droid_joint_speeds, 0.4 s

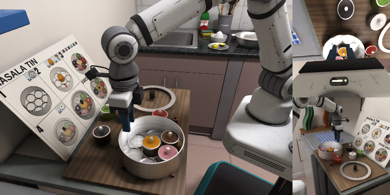R joints -58 30 83 0 67 33, 368 498 127, -1 0 -100, 42 -91 0, 31. Torso joints 443. Camera 72 793 490, 51 -65 -56, -80 -60 -3

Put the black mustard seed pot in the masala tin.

[0.22, 0.39, -0.66, -0.01, 0.26, -0.21, 0.69, 0.000]
